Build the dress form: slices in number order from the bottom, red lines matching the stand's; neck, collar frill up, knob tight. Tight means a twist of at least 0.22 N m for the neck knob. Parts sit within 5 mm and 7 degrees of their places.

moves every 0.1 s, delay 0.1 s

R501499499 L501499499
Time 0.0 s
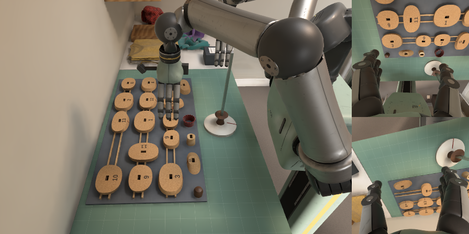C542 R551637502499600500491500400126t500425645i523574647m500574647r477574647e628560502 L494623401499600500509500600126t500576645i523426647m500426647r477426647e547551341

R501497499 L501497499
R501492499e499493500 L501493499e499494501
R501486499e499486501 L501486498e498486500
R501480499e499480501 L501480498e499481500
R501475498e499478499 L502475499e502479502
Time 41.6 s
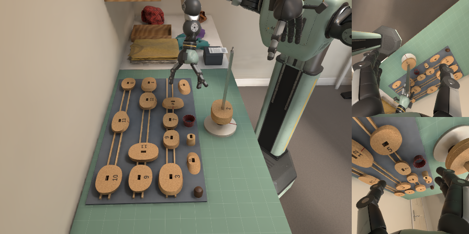C542 R506655470487588455593496464110t500435645i523563647m500562647r477601631e511571575 L580587420509599492435500424126t500576645i523426647m500426647r477426647e651511422

R461510473497502501500
R463512471497502501500
R466513470497502501500
R467515468497502502500
R468515467497502502500e497510463
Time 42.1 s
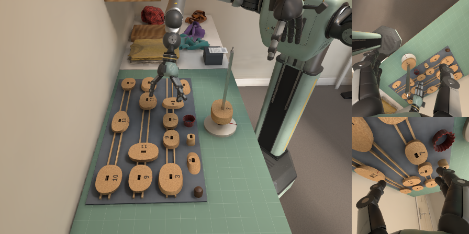C542 R484662454484586451592495461110t500435645i523563647m500562647r477601631e508575562 L580587420509599492435500424126t500576645i523426647m500426647r477426647e651511422

R471515468497502501500
R476513472498502501500
R483510479
R491505486499501501500
R497502494
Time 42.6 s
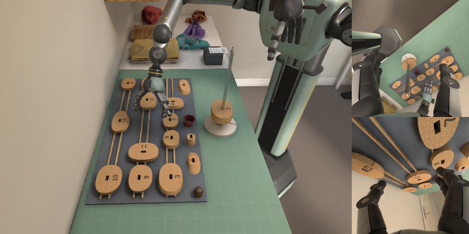C542 R471669441482584449591495459110t500435645i523563647m500562647r477601631e507581545 L580587420509599492435500424126t500576645i523426647m500426647r477426647e651511422

hold
hold
hold
R501499500 B501500501
B504503511
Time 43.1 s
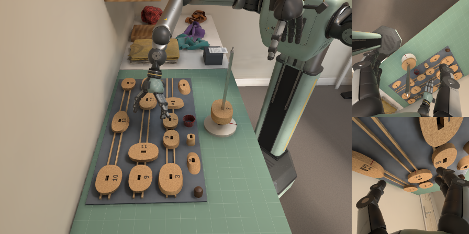C542 R469670439481584449591495459110t500435645i523563647m500562647r477601631e507582543 L580587420509599492435500424126t500576645i523426647m500426647r477426647e651511422

B509508527
B515514544
L503501494 B519517556
B520518559
B519517555
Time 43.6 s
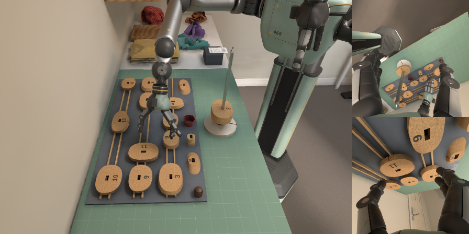C542 R481670405489584447596495473110t500435645i523563647m500562647r477601631e504582518 L593588402510599493446500416126t500576645i523426647m500426647r477426647e661511416

B515513543
B509508528
hold
hold
hold
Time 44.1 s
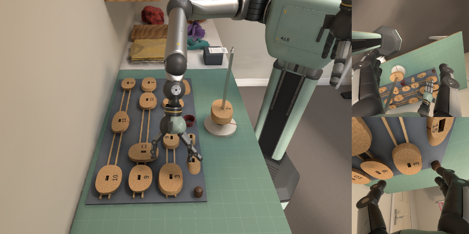C542 R494669380494584446598496483110t500435645i523563647m500562647r477601631e503581491 L606587390510599495456500410126t500576645i523426647m500426647r477426647e674511411

hold
hold
hold
hold
hold
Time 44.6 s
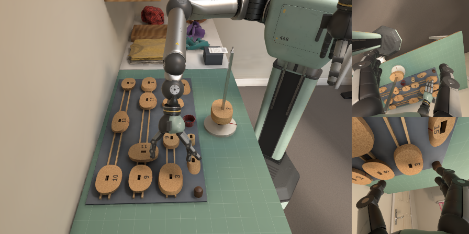C542 R493670381495584446598495483110t500435645i523563647m500562647r477601631e503582491 L605587390511599495456500410126t500576645i523426647m500426647r477426647e673511411

hold
hold
hold
hold
hold
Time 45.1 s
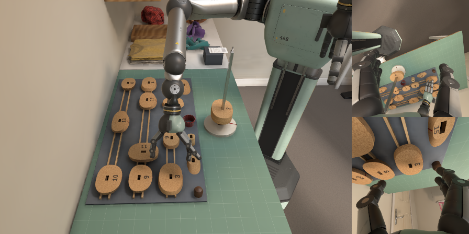C542 R493670381495584446598495483110t500435645i523563647m500562647r477601631e503582491 L605587391511599494456500410126t500576645i523426647m500426647r477426647e673511411

hold
hold
R501504499t500502500i500498500m500498500r500502498
R501511497500501501500t500505500i500495500m500496500
R502521493500502502500
R502528490500502503500i500495500m500496500
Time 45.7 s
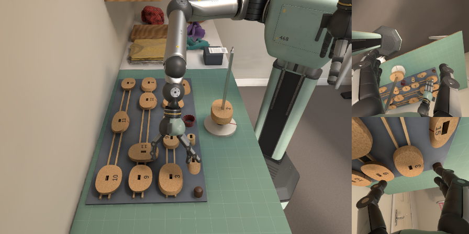C542 R493673380493584446598496482104t500438645i523560647m500560647r477600631e504583490 L605587391511599494456500410126t500576645i523426647m500426647r477426647e673511411

R501530490t500502500m500497500
R500526491500501502500t500502500
R501518495500501501500t500499500
R501511497t500505501i500494501m500495501r500501499
R500505499t500501500i500499500m500499500r500503498
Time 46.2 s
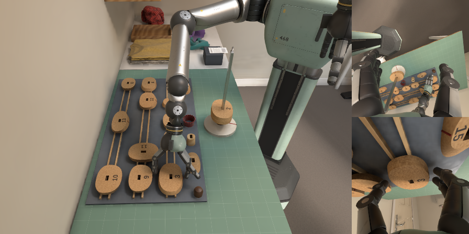C542 R493687375490584447598499480099t500440646i523556647m500557647r477600632e507592482 L605587391511599494456500410126t500576645i523426647m500426647r477426647e673511411

Rt500504500i500497500m500497500r500502498
Rt500500499i500502499m500502499r500503497
hold
Rr500501499
hold
Ri500501500
